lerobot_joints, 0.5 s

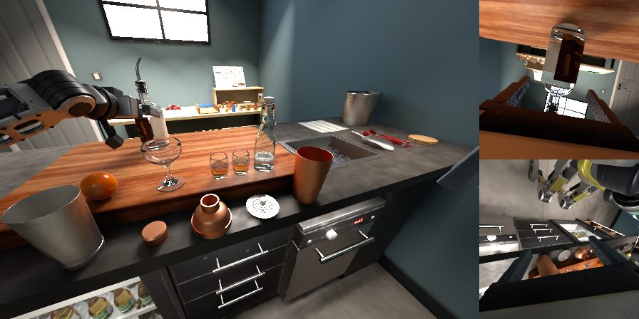R joints 79 100 -36 115 -37 110 -173, 230 -334 174, 2 52 -86, -53 73 43, 110. L joints 95 43 -76 90 47 -55 49, 669 190 185, 92 -13 -37, 14 99 0, 110. Torso joints 330. Head -11 29. Camera 129 -18 295, 86 -17 -48, -20 -98 0
{"right_j1.pos": 78.7, "right_j2.pos": 100.1, "right_j3.pos": -35.6, "right_j4.pos": 115.2, "right_j5.pos": -36.7, "right_j6.pos": 109.5, "right_j7.pos": -172.9, "right_grip.pos": 100, "left_j1.pos": 95.2, "left_j2.pos": 42.6, "left_j3.pos": -76.2, "left_j4.pos": 89.9, "left_j5.pos": 47.1, "left_j6.pos": -55.3, "left_j7.pos": 48.8, "left_grip.pos": 100, "t1.pos": 329.9, "pan.pos": -11.4, "tilt.pos": 28.5}

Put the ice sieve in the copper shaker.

{"right_j1.pos": 98.1, "right_j2.pos": 92.9, "right_j3.pos": -59.5, "right_j4.pos": 124.6, "right_j5.pos": -33.6, "right_j6.pos": 94.2, "right_j7.pos": -170.6, "right_grip.pos": 76, "left_j1.pos": 95.5, "left_j2.pos": 43.2, "left_j3.pos": -75.8, "left_j4.pos": 91.0, "left_j5.pos": 47.5, "left_j6.pos": -56.3, "left_j7.pos": 48.8, "left_grip.pos": 100, "t1.pos": 329.3, "pan.pos": -11.4, "tilt.pos": 28.5}
